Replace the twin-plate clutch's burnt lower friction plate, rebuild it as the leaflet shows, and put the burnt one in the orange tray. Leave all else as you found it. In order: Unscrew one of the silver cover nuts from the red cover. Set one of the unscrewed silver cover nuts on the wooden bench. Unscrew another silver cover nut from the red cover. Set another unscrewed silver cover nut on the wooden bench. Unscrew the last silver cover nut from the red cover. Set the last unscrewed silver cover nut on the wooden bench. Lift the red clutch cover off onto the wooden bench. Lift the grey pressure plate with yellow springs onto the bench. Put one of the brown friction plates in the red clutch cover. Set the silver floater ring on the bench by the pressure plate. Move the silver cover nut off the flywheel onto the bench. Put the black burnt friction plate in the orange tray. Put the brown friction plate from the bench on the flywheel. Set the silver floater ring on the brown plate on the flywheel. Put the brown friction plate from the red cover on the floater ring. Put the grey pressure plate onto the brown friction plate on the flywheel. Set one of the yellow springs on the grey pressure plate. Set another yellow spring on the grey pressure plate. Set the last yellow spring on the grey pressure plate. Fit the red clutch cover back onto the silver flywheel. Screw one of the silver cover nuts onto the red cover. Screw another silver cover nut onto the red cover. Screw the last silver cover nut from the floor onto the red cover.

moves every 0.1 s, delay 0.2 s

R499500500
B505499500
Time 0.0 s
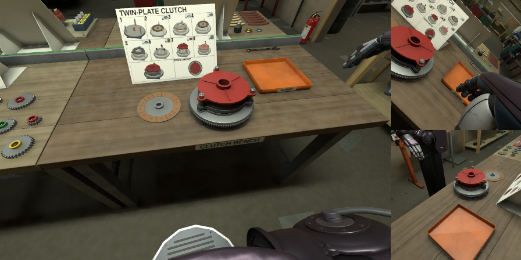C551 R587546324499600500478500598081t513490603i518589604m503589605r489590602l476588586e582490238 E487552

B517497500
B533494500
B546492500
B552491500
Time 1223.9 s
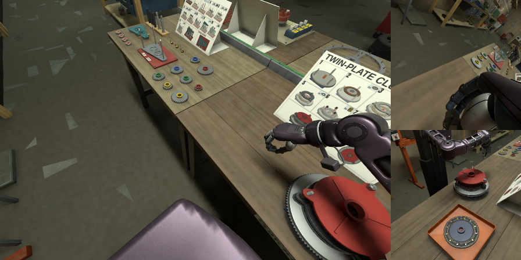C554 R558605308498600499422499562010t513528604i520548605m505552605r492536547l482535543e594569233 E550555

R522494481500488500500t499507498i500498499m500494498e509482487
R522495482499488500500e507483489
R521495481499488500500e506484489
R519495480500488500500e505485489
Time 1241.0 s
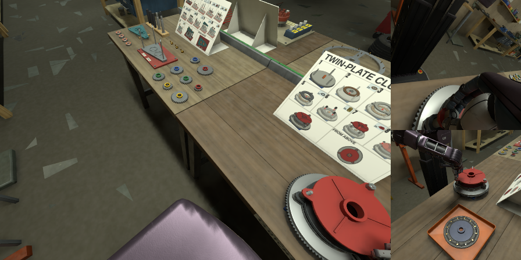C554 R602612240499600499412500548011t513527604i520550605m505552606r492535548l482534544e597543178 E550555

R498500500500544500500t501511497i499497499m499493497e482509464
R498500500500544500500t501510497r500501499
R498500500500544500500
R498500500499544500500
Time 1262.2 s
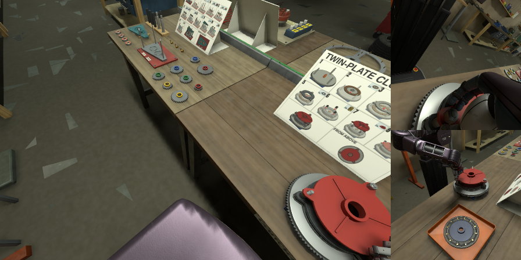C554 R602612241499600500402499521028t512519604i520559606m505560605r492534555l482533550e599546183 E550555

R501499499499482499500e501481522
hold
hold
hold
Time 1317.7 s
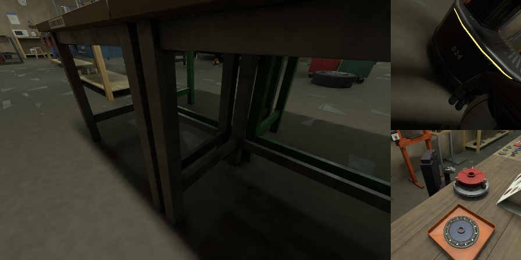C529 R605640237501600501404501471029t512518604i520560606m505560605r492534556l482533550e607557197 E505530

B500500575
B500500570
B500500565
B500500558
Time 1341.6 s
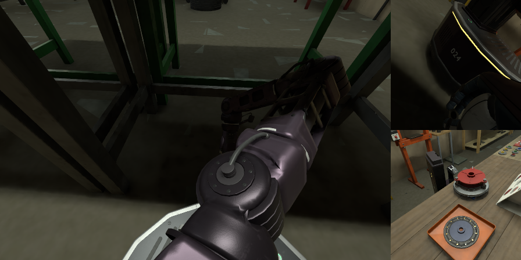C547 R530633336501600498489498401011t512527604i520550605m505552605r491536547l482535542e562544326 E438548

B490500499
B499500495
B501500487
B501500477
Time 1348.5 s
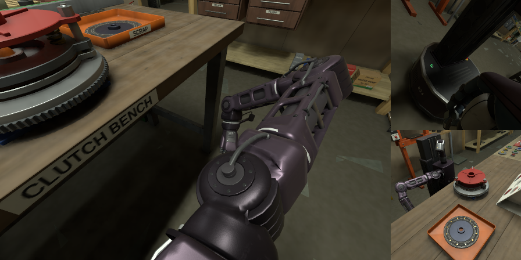C547 R531631336501600498489498401011t512527604i520550605m505552605r491536547l482535542e563542325 E438548

R499477500e499478501
R499477500e499478501
R499478500e499478501
R500477499e500478500
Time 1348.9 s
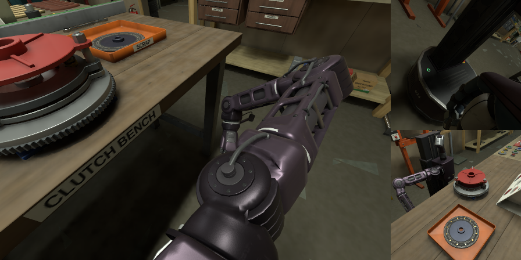C547 R531631336501600498489498401011t512527604i520550605m505552605r491536547l482535542e563542325 E438548

R500478499e500479500
R499479500e500480501
R499482500e498480502
R499484500e497482503
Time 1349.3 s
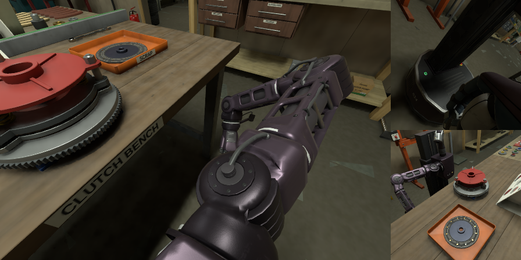C547 R531631335501600498489498401011t512527604i520550605m505552605r491536547l482535542e563543325 E438548

R500488499e498486502
R499492499e499492501
hold
R499498500
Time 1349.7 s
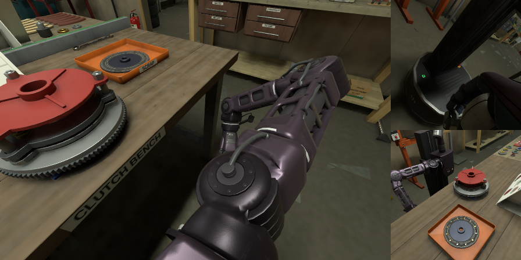C547 R531633336501600498489498401011t512527604i520550605m505552605r491536547l482535542e562544326 E438548

hold
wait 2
R499498499
R499495499e500496500
R500490500e499491501
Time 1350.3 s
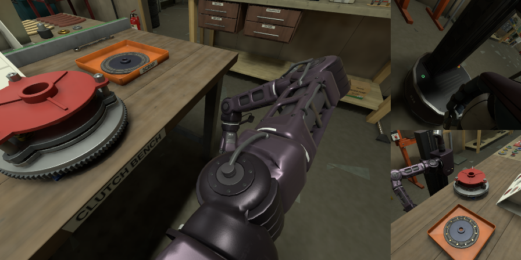C547 R531633336501600498489498401011t512527604i520550605m505552605r491536547l482535542e562544326 E438548

R500486500e499486501
R499483499e499483501
R499479499e500480500
R499475500e501478499
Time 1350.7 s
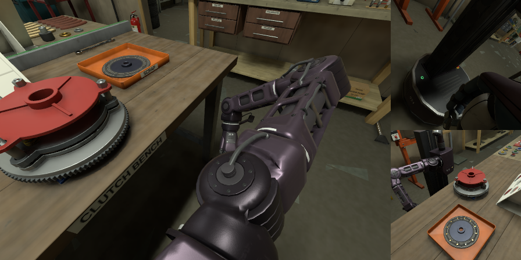C547 R531633335501600498489498401011t512527604i520550605m505552605r491536547l482535542e562544326 E438548

R500473500e502477498
R499474500e501477499
R499475499e500477500
R499477499e500478500
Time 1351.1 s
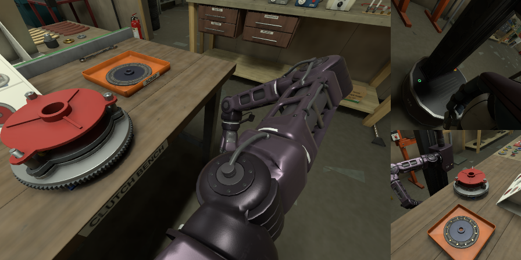C547 R531631336501600498489498401011t512527604i520550605m505552605r491536547l482535542e563543325 E438548

R500479499e499479501
R500479500e499479501
R499477500e500478501
R499476500e500477500
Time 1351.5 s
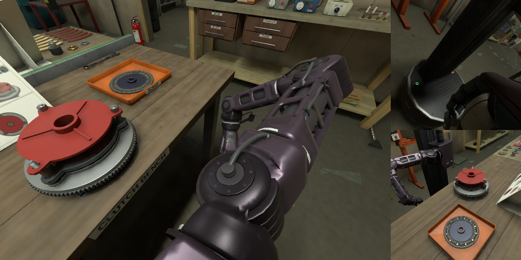C547 R531632335501600498489498401011t512527604i520550605m505552605r491536547l482535542e563544325 E438548

R499476499e500477500
R499477499e499477501
R499477499e499477501
R499476500e500477500
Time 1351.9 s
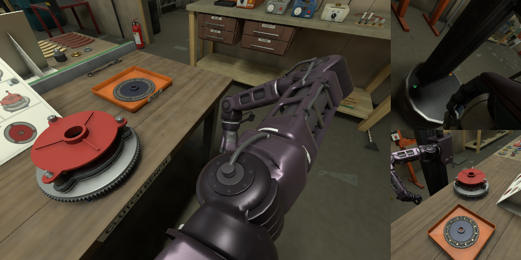C547 R530631335501600498489498401011t512527604i520550605m505552605r491536547l482535542e563543325 E438548

R499475500e500478500
R499477499e500478500
R500478499e500478500
R499479499e499479501
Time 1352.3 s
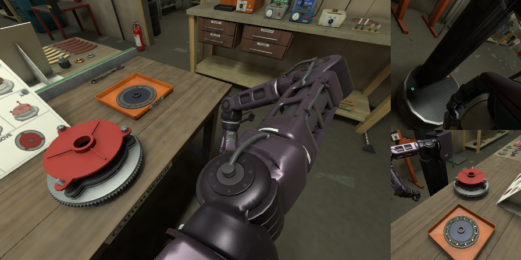C547 R530631336501600498489498401011t512527604i520550605m505552605r491536547l482535542e563544325 E438548

R499478500e499479501
R499478500e500479500
R499479500e500479500
R499479499e499480501
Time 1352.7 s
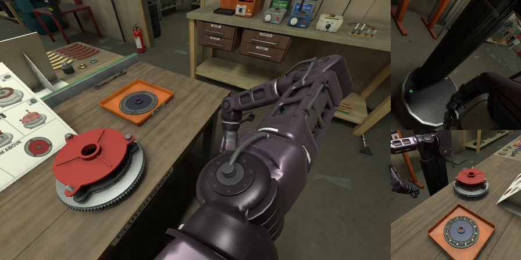C547 R531631336501600498489498401011t512527604i520550605m505552605r491536547l482535542e563543325 E438548

R499478499e500479500
R499479499e499479501
R499478499e499479501
R499479499e499479501
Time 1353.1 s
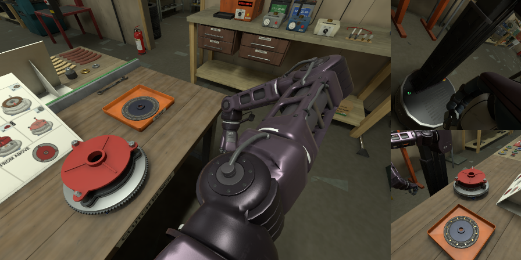C547 R530631335501600498489498401011t512527604i520550605m505551605r491536547l482535542e563543325 E438548

R499478500e500479500
R499479500e500480501
R499481500e498480502
R499486499e497482503
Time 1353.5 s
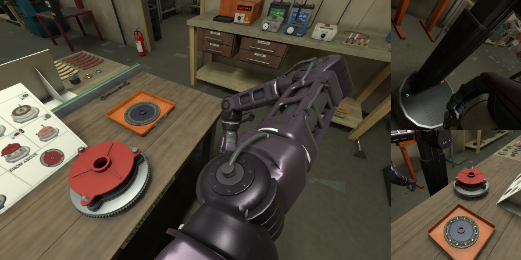C547 R530631336501600498489498401011t512527604i520550605m505552605r491536547l482535542e563543325 E438548

R500490499e498488502
hold
hold
hold
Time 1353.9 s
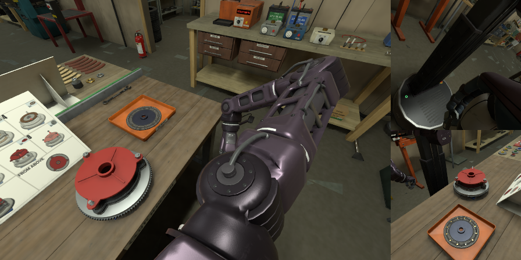C547 R531633335501600498489498401011t512527604i520550605m505552605r491536547l482535542e562544326 E438548

hold
hold
E511501
E536505
E569509
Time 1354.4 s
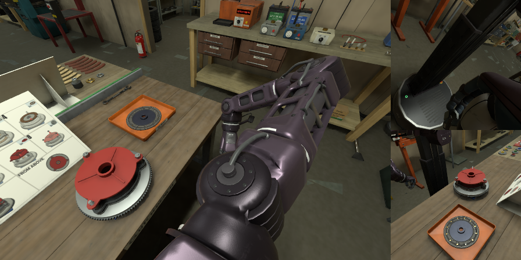C547 R531633335501600498489498401011t512527604i520550605m505551605r491536547l482535542e562544326 E438548

E602514
E625517
E635518
E628517
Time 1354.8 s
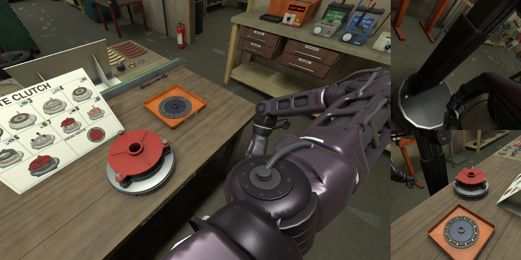C550 R566632317500600498454498411011t512527604i520550605m505551605r491536547l482535542e592543296 E459551

E607514
E573510
Rt500507498i499498499m500494497
hold
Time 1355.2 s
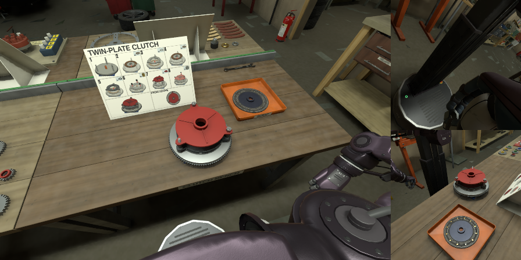C553 R595631279499600498420498440011t512527604i520550605m505552605r491536547l482535542e610542249 E485554

hold
hold
hold
hold
R498499501
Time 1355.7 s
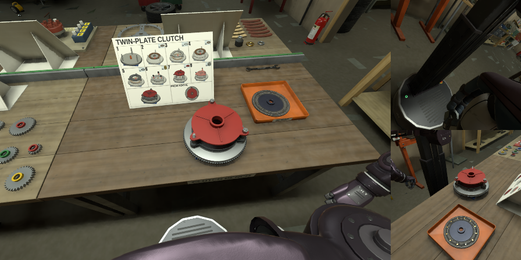C554 R599631270499600498415498447011t512527604i519549605m505551605r491536547l482535542e611542239 E490555

R496497503501502499500
R494495505501504498500
R493493506501505499500
R492493507500505500500
R492492509500506500500
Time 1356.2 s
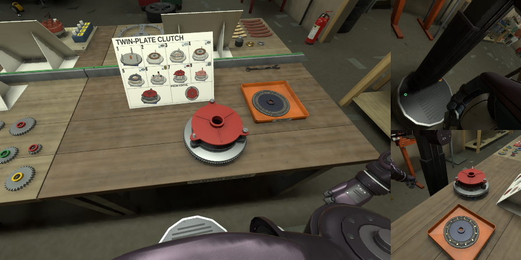C554 R598629272500600499413500451011t512527604i519549605m505551605r491536547l482535542e611541238 E490555

R490491510500507500500
R489489511500507500500
R488489512500508500500
R487488513500508500500
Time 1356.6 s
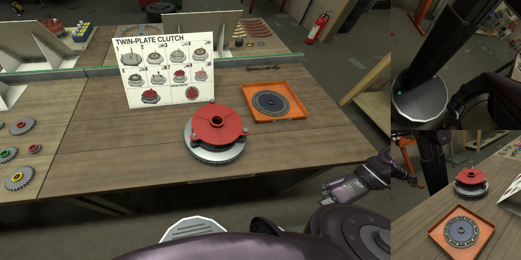C554 R595626275500600499409500458011t512527604i519549605m505551605r491536547l482535542e611541237 E490555

R487487514500508500500
R485486516500508500500
R483486517500508500500
R480485519500508500500
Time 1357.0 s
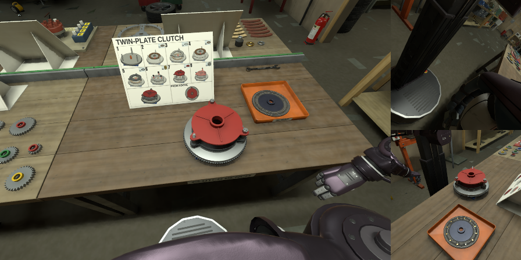C554 R589621281501600499405500470011t512527604i519549605m505551605r491536547l482535542e611540237 E490555

R478484520500507500500
R475485521500505500500
R472486522500504500500
R470486521500501500500
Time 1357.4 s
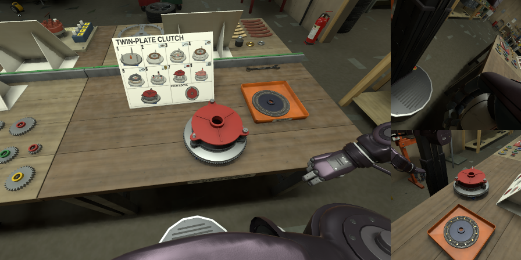C554 R582615288501600499402500479011t512527604i519549605m505551605r491536547l482535542e611540238 E490555

R469487520500498501500
R468488519500495501500
R468490518500493500500
R469492516501491500500
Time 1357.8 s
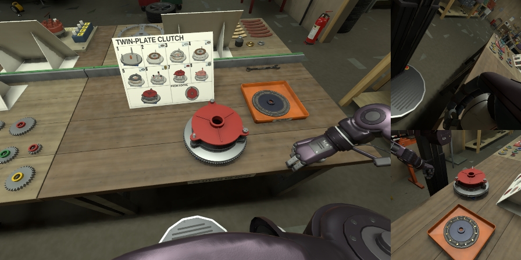C554 R569609298500600498402500478011t512527604i519549605m505551605r491536547l482535542e611543248 E490555

R469492515501490500500
R471493515500489500500
R474493514500489501500
R476493513500488501500
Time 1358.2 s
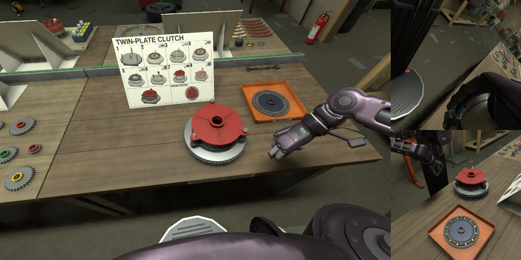C554 R558606303501600499406501466011t512527604i519549605m505551605r491536547l482535542e611547257 E490555

R476493512500488500500t499507498i500499500m500495498
R476494511500488500500
R476495510500488500500
R476496510500488500500e486504530
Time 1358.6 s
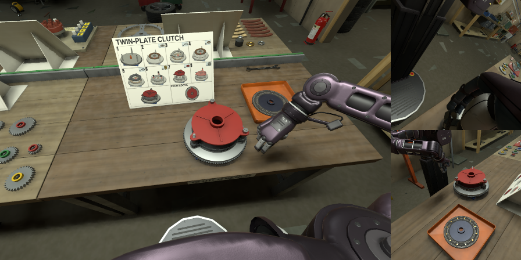C554 R548604309500600499413500451011t512527604i519550605m505551605r491536547l482535542e607552270 E490555

R476496510500488500500e484497531
R477496510501488500500e483493529
R476497509501488500500e482492528
R475498508500488500500e480493528
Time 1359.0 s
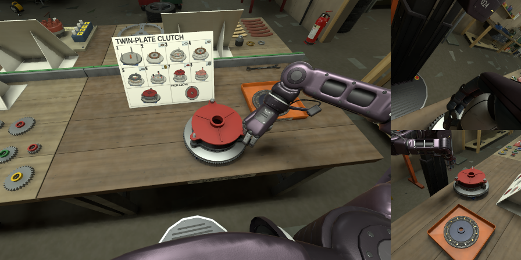C554 R538601314501600499424500435011t512527604i519550605m505551605r491536547l482535542e600552286 E490555

R475498508500489500500e479493527
R475499508500490500500e479493525
R475499508500490500500e478493524
R474499507500490500500e477493523
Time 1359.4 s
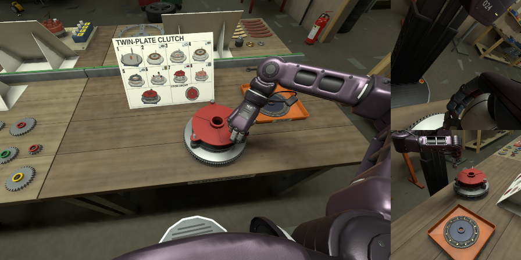C554 R529602317501600499434500425011t512527604i519550605m505551605r491536547l482535542e593550294 E490555

R473500506501492500500
R472501506501493501500
R472502506500494501500
R473501506500495500500
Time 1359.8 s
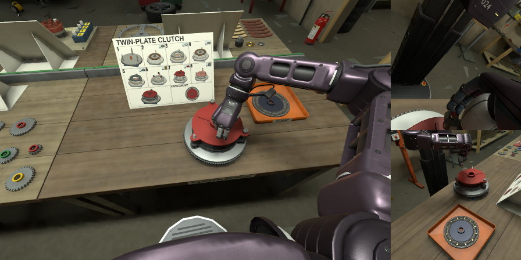C554 R519602320501600499445500417011t512527604i519550605m505551605r491536547l482535542e584548304 E490555

R473501506500496500500
R473501506
R475502505
R478504505501500500500
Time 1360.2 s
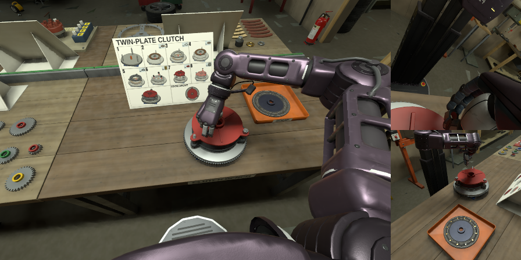C554 R508603323501600499450499413011t512527604i519550605m505551605r491536547l482535542e573549311 E490555

R480507504
R484509503
R488509502
R493505501
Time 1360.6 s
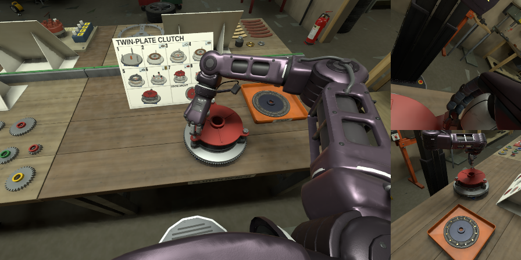C554 R499605326501600499451500413011t512527604i519550605m505551605r491536547l482535542e565551316 E490555

hold
hold
hold
hold
R499500498
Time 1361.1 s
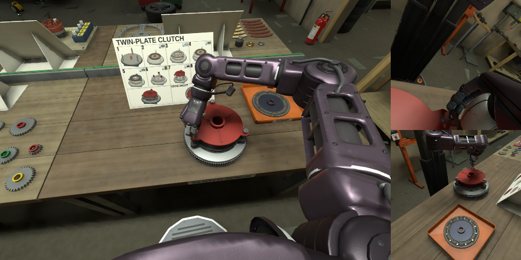C554 R497607327501600499451500413011t512527604i519550605m505551605r491536547l482535542e562553317 E490555

Re492467503
R499500498e491460503
Rt499508498m500494498
hold
hold
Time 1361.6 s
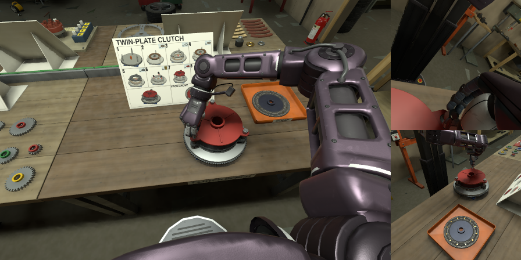C554 R497607326501600500451500413011t512527604i519550605m505551605r491536547l482535542e560543317 E490555

hold
R499500498
R498500497
R499501497
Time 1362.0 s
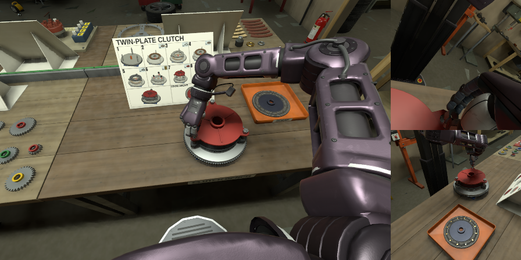C554 R497607326501600499451500413011t511527604i519550605m505552605r491536547l482535542e560543317 E490555

hold
R500501498
hold
hold
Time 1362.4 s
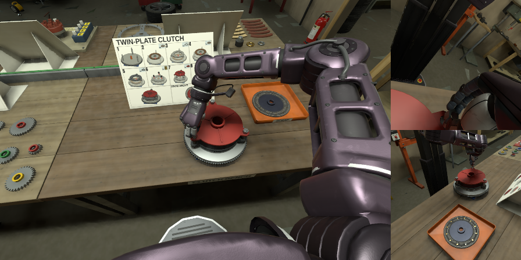C554 R497608326501600499451500413011t511527604i519550605m505552605r491536547l482535542e560543317 E490555

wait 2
R498500498
R498501498
Rt500509497
R499502499
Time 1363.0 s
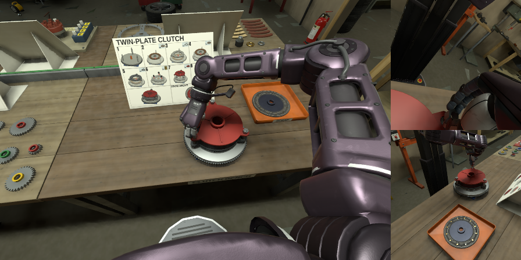C554 R497608325501600499451500413011t511527604i519550605m505552605r491536547l482535542e560543317 E490555

hold
R499502499
R499502499
R499502499
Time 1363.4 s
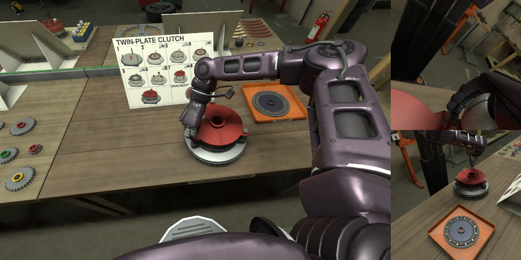C554 R497609325501600499451500413011t512528604i519550605m505552605r491536547l482535542e560544318 E490555

hold
hold
hold
R500500499t501508498m499492497
R500501499
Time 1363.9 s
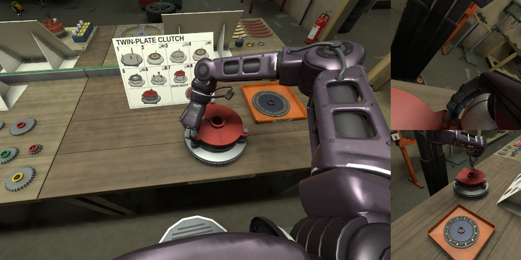C554 R497609325501600499451500413011t512528604i519550605m505552605r491536547l482535542e560544318 E490555

R499502499
R499503499
R499503499
R499502499
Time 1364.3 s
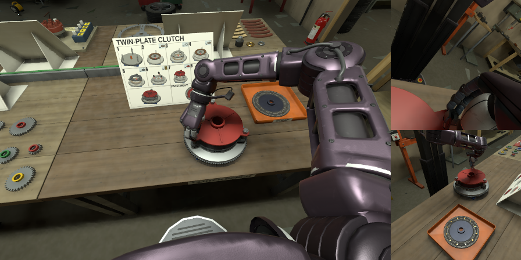C554 R497610325501600499451500413010t513528604i519550605m504551605r491536547l482535542e560544318 E490555

hold
R500500499t499509497i500498499
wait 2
R499500499500517500500
R499500498500535499500t499509497m500492496e525494490
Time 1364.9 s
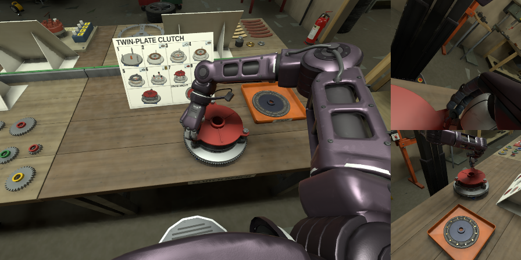C554 R497611326501600499451500413010t513528604i519549604m504551605r491536547l482535542e560545318 E490555

R500500498500543500500t499510496e529489487
R500501498500544500500e527486486
R499501498500545500500t500510497
R499501499500543500500e516482489
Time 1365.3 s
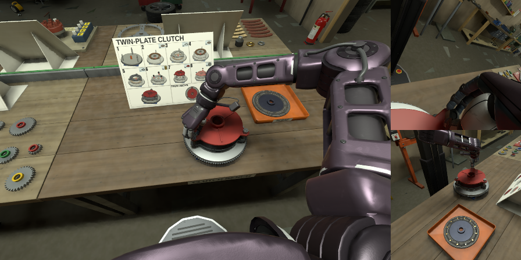C554 R497611325501600499417500444010t512528604i519549604m504552605r491536547l482535542e567543315 E490555

R499500499500533500500e509483492
R499500499500522500500e500482496
R499501499500517500500
R499501499500516500500
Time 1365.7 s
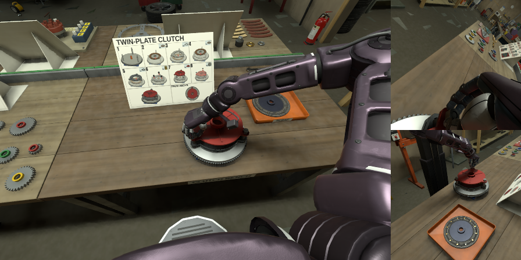C554 R496610325500600499400500497010t512529604i519549604m504552605r491536547l482535542e573533310 E490555

R500501500500516499500e482471501
R500501498499516499500e493487500
R499501497499520499500
R499501498500525500500
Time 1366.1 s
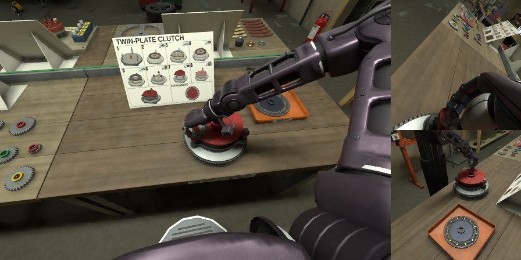C554 R497611325500600498402501519010t512529604i520549604m504552605r491536547l482535542e569524310 E490555

R500501500501529500500i500497499
R499501500501535499500
R498500500500541499500
R499500500500544500500t501508498m500489496e487521510
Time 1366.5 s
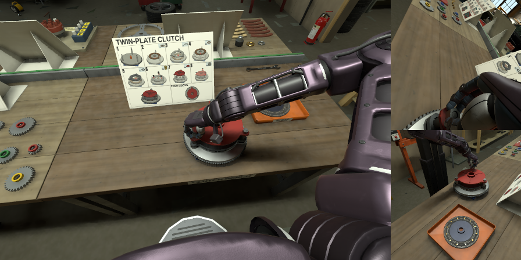C554 R496611325500600498413501549010t511529604i520549604m504553605r491536547l482535542e576535309 E490555

R499501500500545500500e475511515
R499501500501545500500e463499518
R499501500500545499500e451484519
R499501500499545499500e436461516
